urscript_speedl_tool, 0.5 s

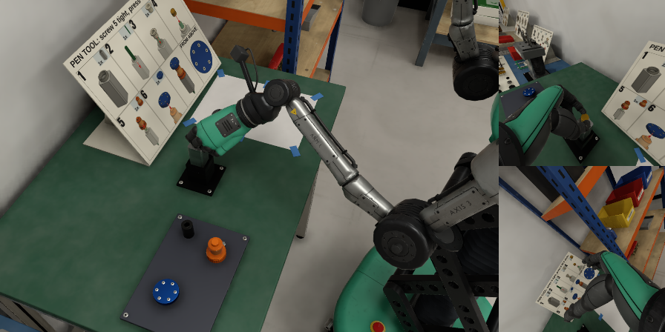R 167 393 874, -93 29 -22, -15 24 96, 96, tips 15 -12 123, 21 106 124, 4 106 125, -13 107 122, -28 104 102. L -108 688 640, -44 77 46, 72 0 69, 5, tips 15 -32 124, 16 -60 126, 6 -45 63, -10 -43 56, -22 -41 51. Base. Camera 841, 0 78 63, 100 0 0

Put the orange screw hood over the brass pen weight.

speedl(in_tool([0.000, 0.000, 0.000, 0.00, 0.00, 0.00]), a=5) # right
rq_move(0) # right
set_thumb([0.000, 0.000, 0.000]) # right
set_index([0.000, 0.000, 0.000]) # right
set_middle([0.000, 0.000, 0.000]) # right
set_ring([0.000, 0.000, 0.000]) # right
set_little([0.000, 0.000, 0.000]) # right
speedl(in_tool([0.000, 0.000, 0.000, 0.00, 0.00, 0.00]), a=5) # left
rq_move(1) # left
set_thumb([-0.001, 0.095, 0.000]) # left
set_index([0.012, -0.095, -0.001]) # left
set_middle([-0.002, -0.121, 0.114]) # left
set_ring([0.001, 0.002, 0.012]) # left
set_little([0.000, 0.003, 0.015]) # left
set_base([0.000, 0.000, 0.000])
